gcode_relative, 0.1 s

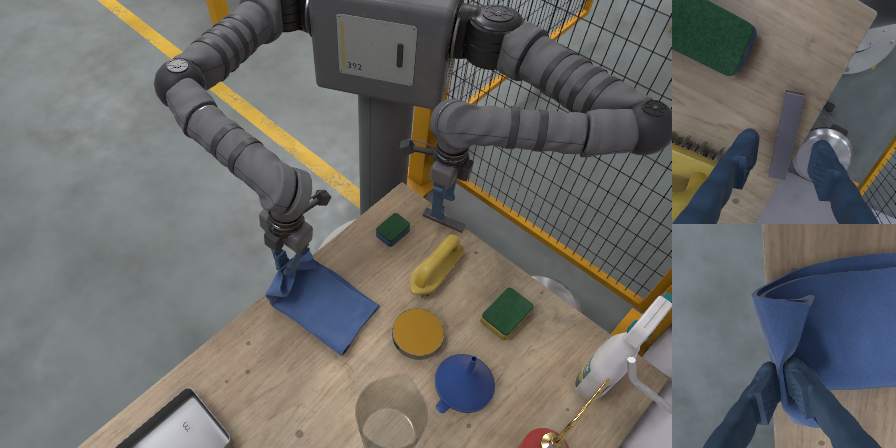R 578 -50 81, 5 -10 -99, 33 94 -8, 4. L 317 222 71, -1 0 -100, -98 17 1, 43. Camera 1100 289 1086, -53 -22 -82, -33 94 -5

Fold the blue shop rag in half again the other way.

T1 G91 G1 X-1.5 Y-4.6 Z-5.5 A-0.1 B0.0 C0.5 S0.0
